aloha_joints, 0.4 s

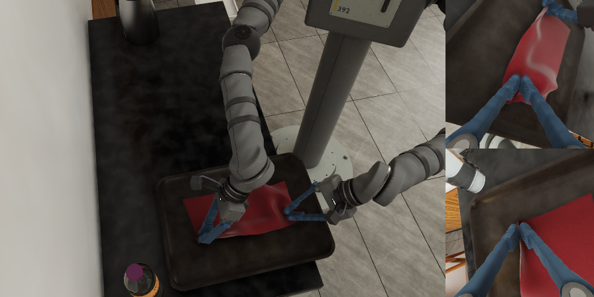R joints 85 10 -95 38 -142 80 79, 826 -214 927, 47 -29 -84, -83 -48 -30, 2. L joints 67 18 -63 66 -114 73 -15, 693 -26 936, 20 -64 -74, -56 -69 45, 0. Camera 1115 -63 1865, -50 -18 -85, -34 94 0
[1.172, 0.316, -1.099, 1.148, -1.995, 1.279, -0.258, 0.00, 1.478, 0.167, -1.654, 0.658, -2.483, 1.390, 1.371, 0.01]

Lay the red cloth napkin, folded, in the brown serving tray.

[1.337, 0.254, -1.297, 1.304, -2.475, 1.473, 0.608, 0.41, 1.449, 0.287, -1.544, 0.770, -2.384, 1.298, 1.337, 0.00]
